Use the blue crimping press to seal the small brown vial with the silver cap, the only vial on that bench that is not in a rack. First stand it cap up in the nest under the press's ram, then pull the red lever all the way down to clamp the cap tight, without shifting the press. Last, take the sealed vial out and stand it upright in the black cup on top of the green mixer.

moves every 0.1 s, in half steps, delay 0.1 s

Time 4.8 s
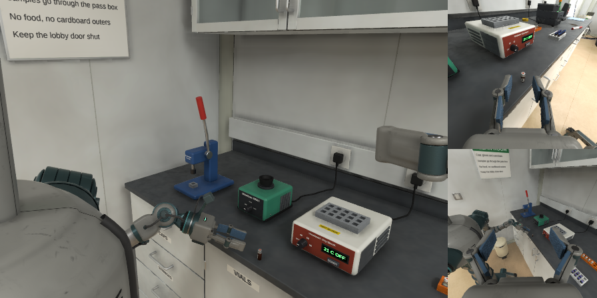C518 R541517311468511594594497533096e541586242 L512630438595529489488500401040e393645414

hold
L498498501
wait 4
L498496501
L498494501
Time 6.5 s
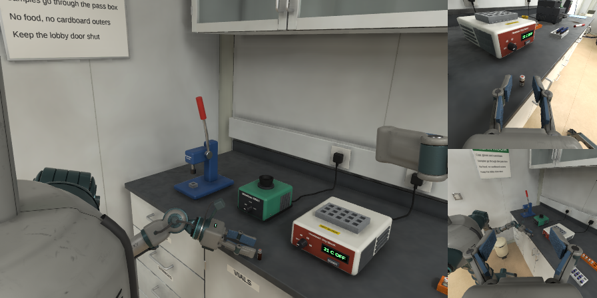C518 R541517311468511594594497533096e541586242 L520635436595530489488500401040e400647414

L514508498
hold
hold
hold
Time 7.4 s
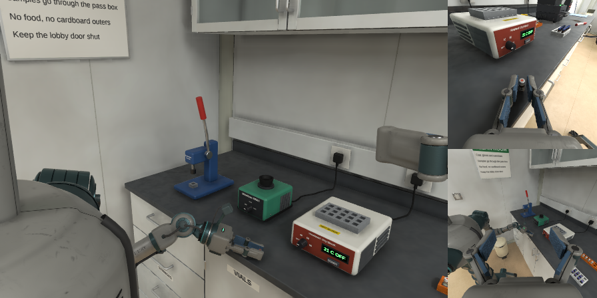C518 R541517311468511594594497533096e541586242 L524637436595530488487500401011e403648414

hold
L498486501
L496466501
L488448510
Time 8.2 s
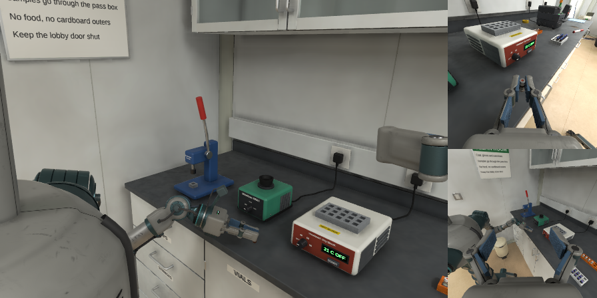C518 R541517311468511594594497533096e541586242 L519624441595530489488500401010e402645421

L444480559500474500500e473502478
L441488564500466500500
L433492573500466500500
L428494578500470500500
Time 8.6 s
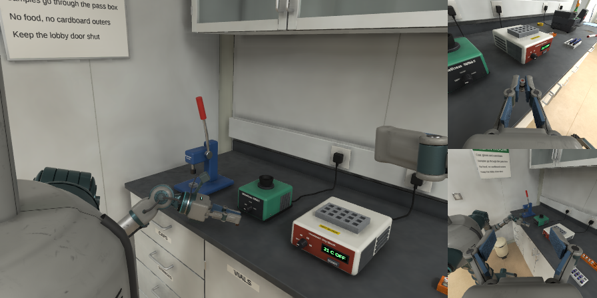C518 R541517311468511594594497533096e541587242 L507620454595529504504499400010e395644418

L426496579499472498500
L424498579499472498500
L424500579502474499500
L424500579502474499500
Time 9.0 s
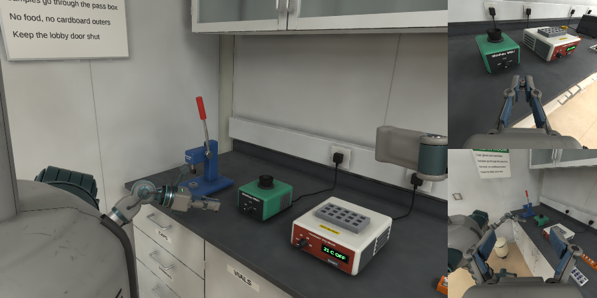C518 R541517311468511594594497533096e541586242 L491619471593529524525499403010e388642413

L424498579500474500500
L424498579500472500500
L424500579500472500500
L426500577500470500500
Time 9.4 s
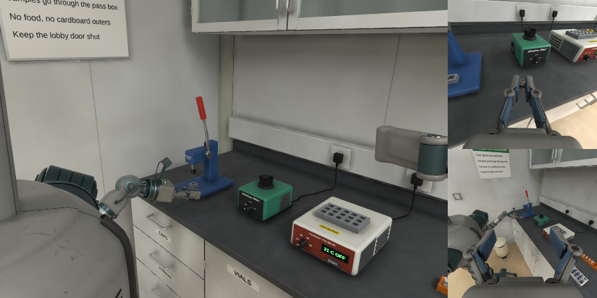C518 R541517311468511594594497533096e541587242 L473619490585529543545499411010e383641411

L432500575500464500500
L439502571500464500500
L447502563501470502500
L453504563501480502500
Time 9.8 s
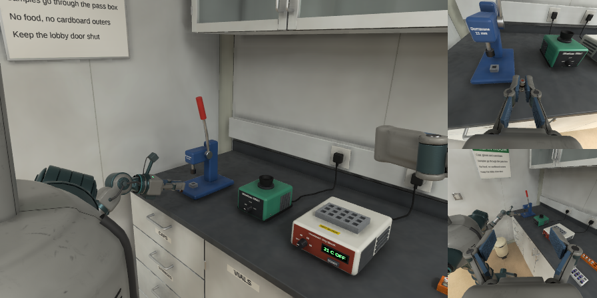C518 R541517311468511594594497533096e541587242 L460619505574529560563499422010e385642412

L458506566500490500500
L469510559
L488510541
L503508524
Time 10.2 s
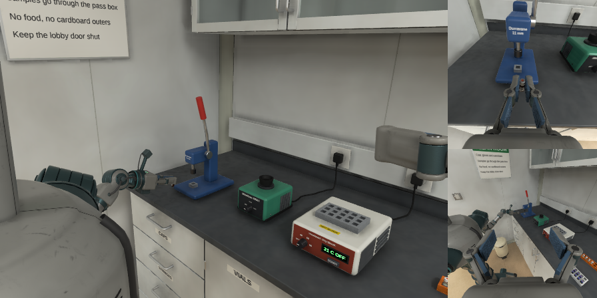C518 R541517311468511594594497533096e541587242 L451621518569529566570499428010e385639417

L505504511
L501500504
L498498501
hold
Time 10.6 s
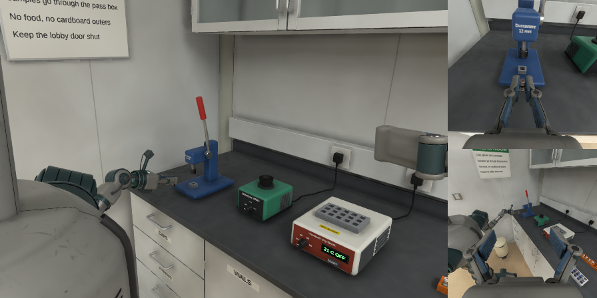C518 R541517311468511594594497533096e541587242 L452623522568529567570499429010e386639419

L499496498
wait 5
L499496496
hold
hold
L499496498
hold
L502498499
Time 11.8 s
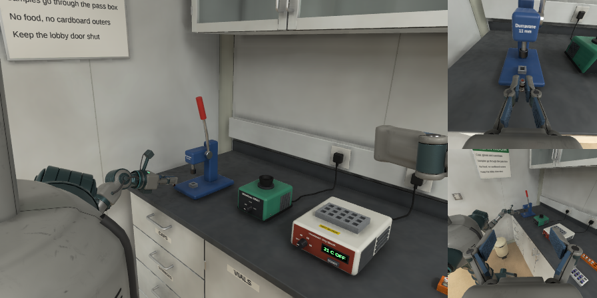C518 R541517311468511594594497533096e541586242 L452623522568529567570499429010e386639419

L513500511505500495500
L525504524510500491500
L534508532513500488500
L536508533515498487500
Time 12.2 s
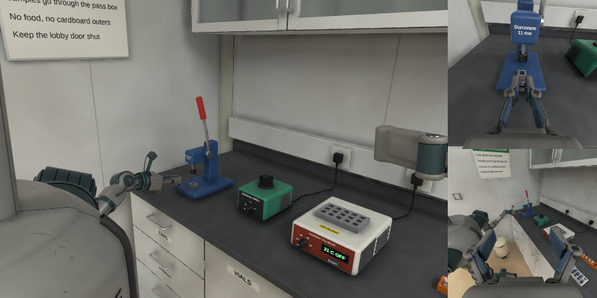C518 R541517311468511594594497533096e541586242 L456624526570523568570500428010e389640421

L533506530511498489500
L527504524508500492500
L524502520
L522500521
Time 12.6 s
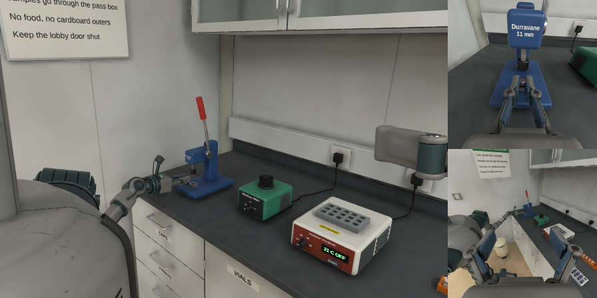C518 R541517311468511594594497533096e541586242 L464626533571513569570500428010e396641424

L520498519
L514498515
L508498508
hold
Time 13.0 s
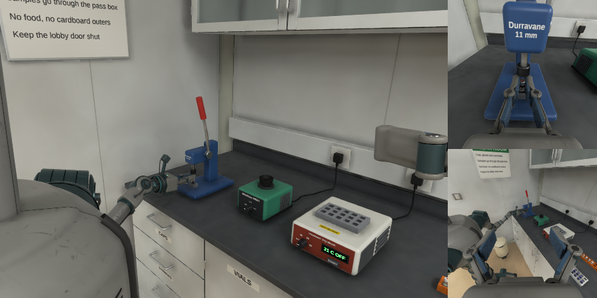C518 R541517311468511594594497533096e541586242 L468627537571513569570500428010e400640428

hold
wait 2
L499498496502498499500
L498500494
L499500496498500501500
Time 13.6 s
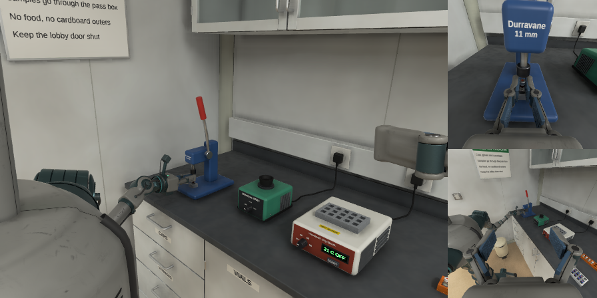C518 R541517311468511594594497533096e541586242 L468627537571512570570500429010e400640428

L499502498495502505500
L502502499491500511500
L502502499487500514500
L502500501485500514500
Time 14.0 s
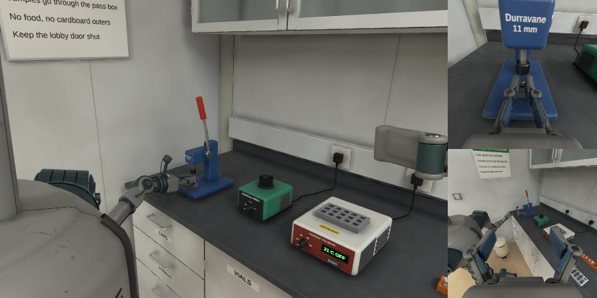C518 R541517311468511594594497533096e541586242 L468629537570518569570500429010e400639429

L501502502489500511500
L498502501
L499500498499500502500
L499498496
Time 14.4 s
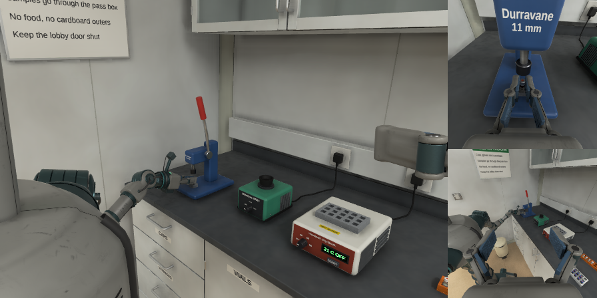C518 R541517311468511594594497533096e541586242 L469630538568528567570500429010e400637432

hold
hold
L499496498499500498540
L499496498500500500540
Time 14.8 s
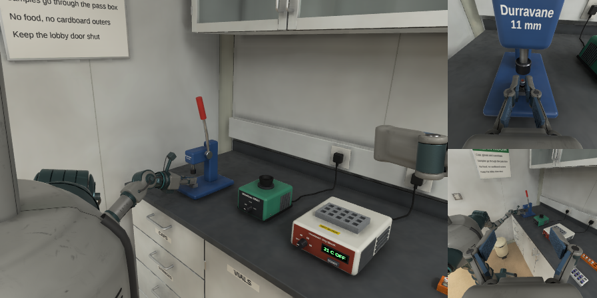C518 R541517311468511594594497533096e541586242 L469630538568529567570500429010e400637432

L499496496500500500540
L499494496500500500529
hold
hold
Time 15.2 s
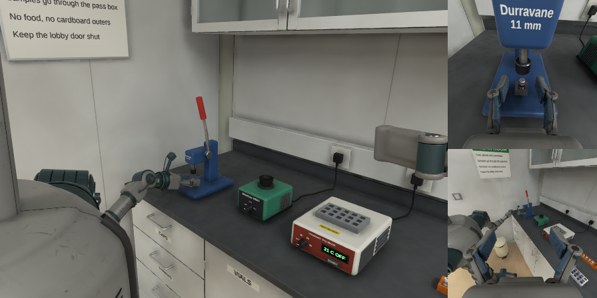C518 R541517311468511594594497533096e541586242 L469630538568529567570500429052e400637432

L497496497
L483490484
L468484467
L457476456
L451466449
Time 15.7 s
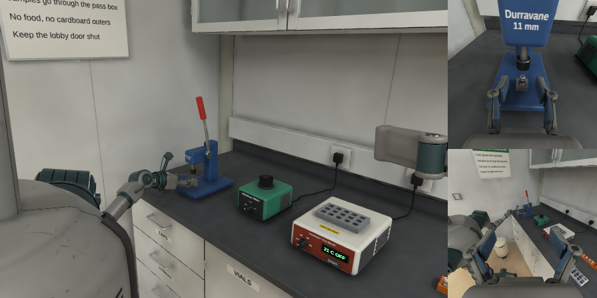C518 R541517311468511594594497533096e541586242 L465629535568529567570500429052e397638429

L455454450
L465444456
L476432465493500506500
L489422474487502514500
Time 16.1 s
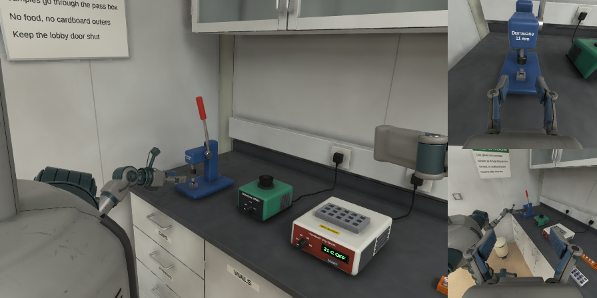C518 R540517311468511594594497533096e541586242 L456620524568529567571500429052e389639423

L502408485483502519500
L510398491479502520500
L517392495479500520500
L522392498481500520500
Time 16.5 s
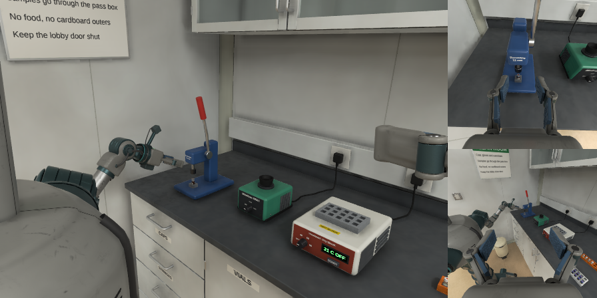C518 R541517311468511594594497533096e541587242 L456601521564546562570500428052e385626437

L526394503479502522500
L529398507478502525500
L532410510479500522500
L533422514483500519500
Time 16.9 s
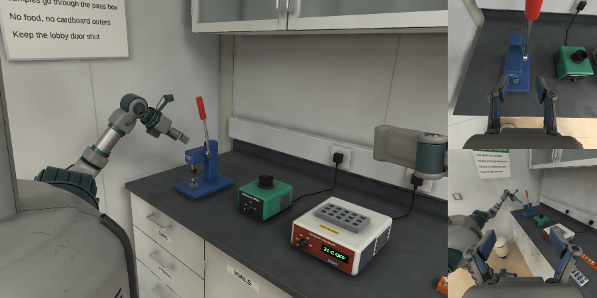C518 R540517311468511594594497533096e541587242 L462579522554566552569500428052e389600457

L535430521487500514500
L539438529492500508500
L545450535494500508500
L548460538494500508500
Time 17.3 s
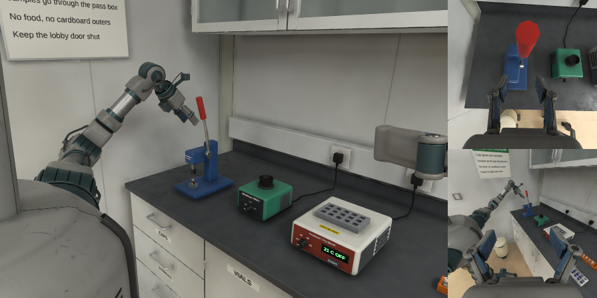C518 R541517311468511594594497533096e541587242 L470565527546577544569500428052e397574466

L541472534495500505500
L528482527497500503500
L514490515
L503496503502500499500
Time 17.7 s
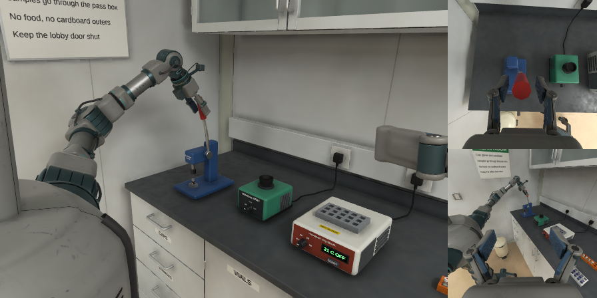C518 R541517311468511594594497533096e541587242 L479559535542582539569500428052e406554467

hold
hold
hold
hold
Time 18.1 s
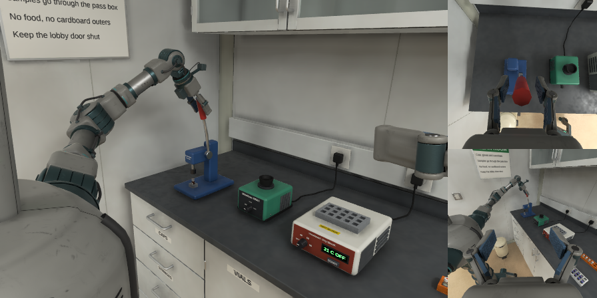C518 R540517311468511594594497533096e541587242 L480559536542582540569500428052e407554467

L497498497500500500460
L495500497502500499460
L484504488509500493460
L472506475514500484461
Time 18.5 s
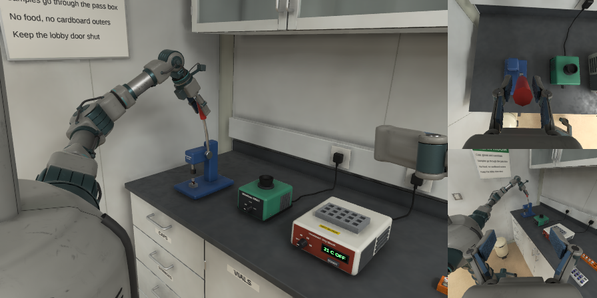C518 R541517311468511594594497533096e541587242 L479559536542581541569501428030e406554467

L463510465519502478500
L461516463522502475500
L461520463522502475500
L463524463520502476500e468612467
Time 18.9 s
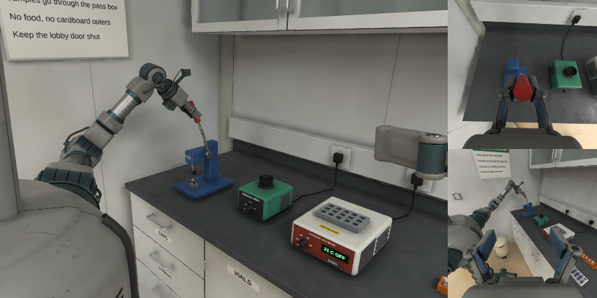C518 R541517311468511594594497533096e541586242 L472562529554565554569501428023e396578466

L463528465520502476500e472608458
L466530466520502476500
L467534470522502475500
L469536471522502475500
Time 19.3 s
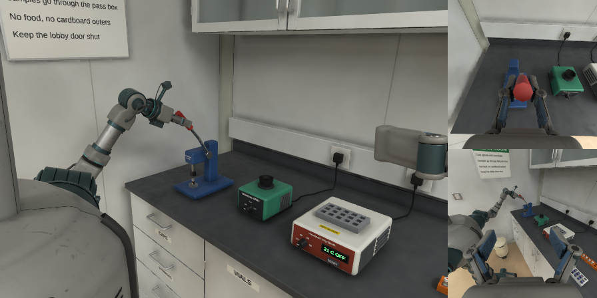C518 R541517311468511594594497533096e541586242 L464569521565542563570501428023e391603456

L470540473520502476500
L472542475520500476500
L475544478522500473500
L476546480522500473500
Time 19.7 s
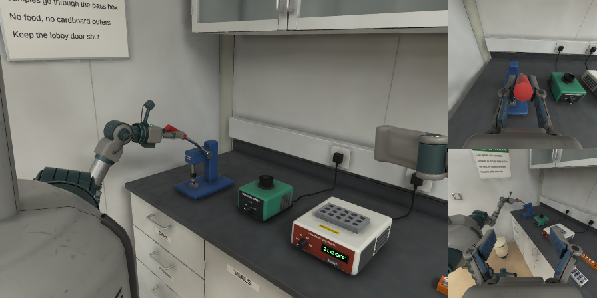C518 R541517311468511594594497533096e541586242 L458578515571517568569501428023e390626439

L481548483520500476500
L484544486517500479500
L487536491512500484500
L490528494509500487500
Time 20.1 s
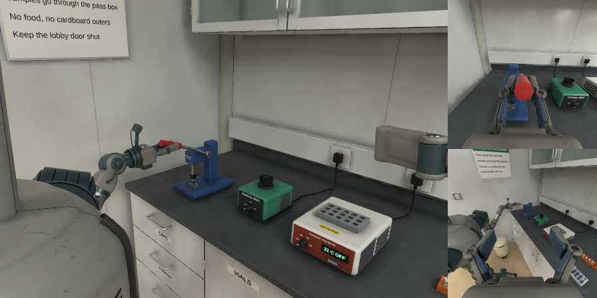C518 R541517311468511594594497533096e541586242 L454587512572493569569501428023e393642420

L493522496507500490500
L493520498506500492500
hold
L496508501
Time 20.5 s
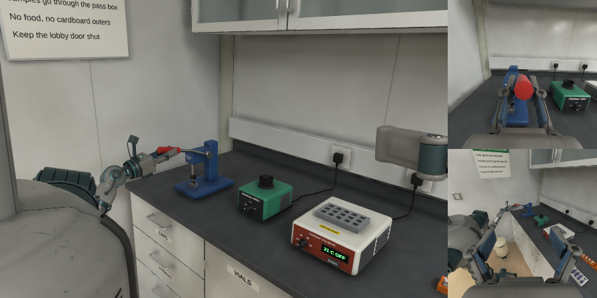C518 R541517311468511594594497533096e541586242 L454591511571482568569501428023e394645412

hold
hold
L496512499498500499500
L494516500499498498500
L494516500499498498500
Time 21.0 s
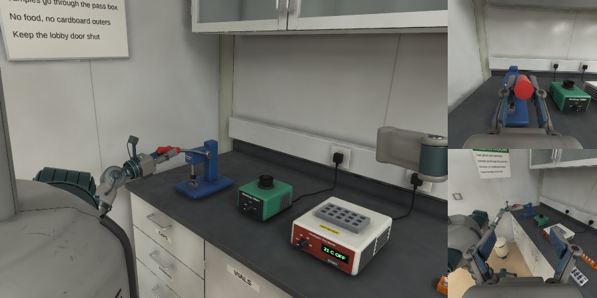C518 R541517311468511594594497533096e541587242 L454591511571481568569501428023e394646412

hold
hold
hold
L499498502489502511500
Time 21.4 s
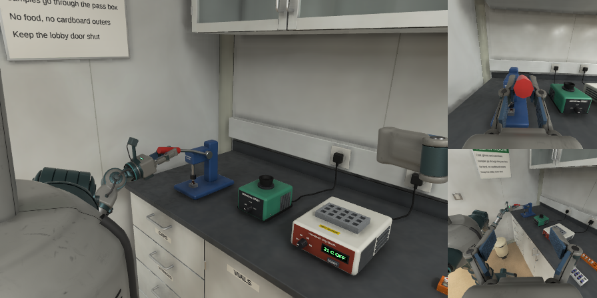C518 R541518310468511594594497533096e541587242 L454591511570479568570501428023e395646411

L504480507481502520500
L510464512477502523500
L513454515478502525500
L516452519478500525500
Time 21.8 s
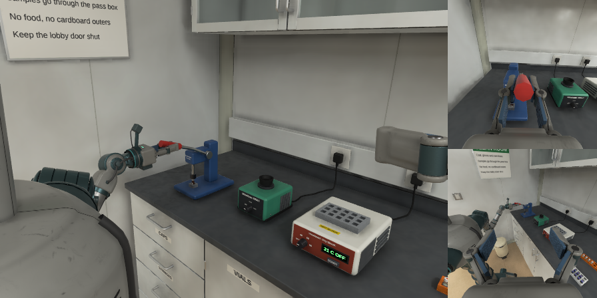C518 R540517310468511594594497533096e541587242 L455585512572499569569500428023e392642420

L518454520480500524500
L520456521480502524500
L523456523480502524500
L526458526480502524500
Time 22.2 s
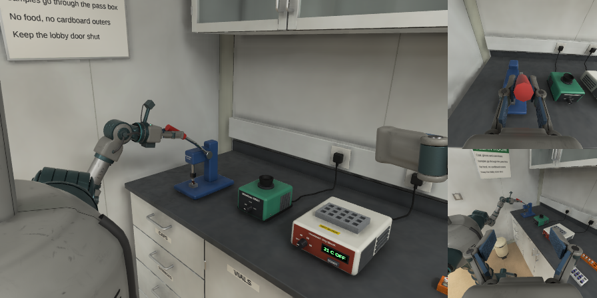C518 R541517310468511594594497533096e541587242 L459575517570525567570499428023e389626440

L526460526480502524500
L528464527478500525500
L529466529478500525500
L531470531480502524500
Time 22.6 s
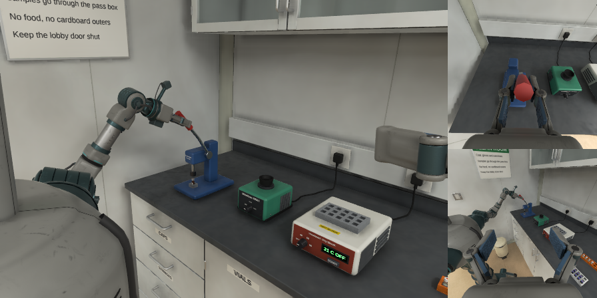C518 R540517311468511594594497533096e541587242 L466567523563549560569499428023e391603456

L534472532480502524500
L534476532480500524500
L533480530482500524500
L528484525486500518500
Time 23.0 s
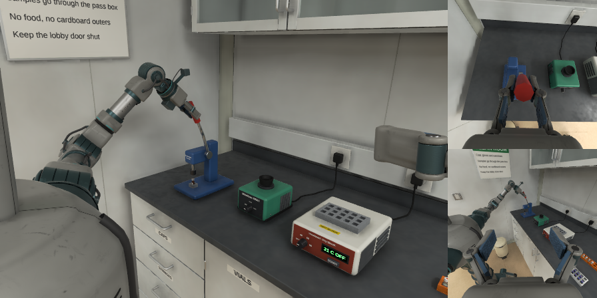C518 R540517311468511594594497533096e541587242 L473561530552570549569499428023e396577466

L522488521490500515500
L517492516493500512500
L511494511496500507500
L505496505499500504500
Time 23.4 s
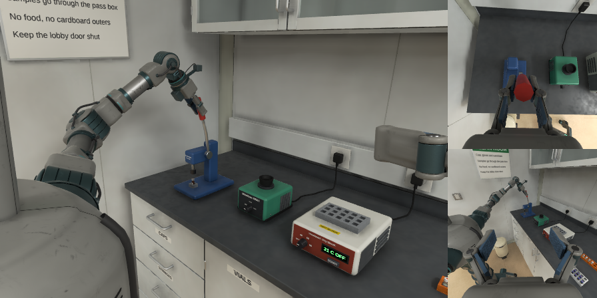C518 R541517311468511594594497533096e541587242 L478559535544580541569499428023e403559467

hold
hold
L499498498502500501520
hold
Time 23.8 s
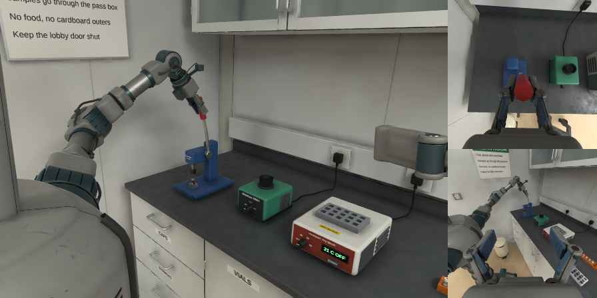C518 R540517311468511594594497533096e541586242 L479559536543581540569499428023e405556467

hold
hold
L496496493502500499500
L482498480503500497500
